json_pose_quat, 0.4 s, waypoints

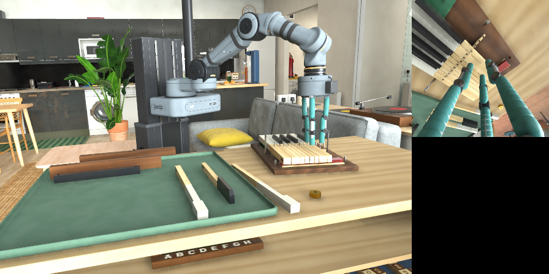R 702 7 77, 4 -4 -100, 67 74 0, 36. Base. Camera 1149 -894 303, -71 68 -21, 70 72 -4
{"arm": {"position": [0.702, 0.007, 0.077], "rotation": [0.027, 0.359, 0.933, -0.011], "gripper": 0.036}, "base": [0.000, 0.000, 0.000]}

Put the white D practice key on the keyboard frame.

{"arm": {"position": [0.637, -0.123, 0.095], "rotation": [0.002, 0.519, 0.855, -0.004]}}
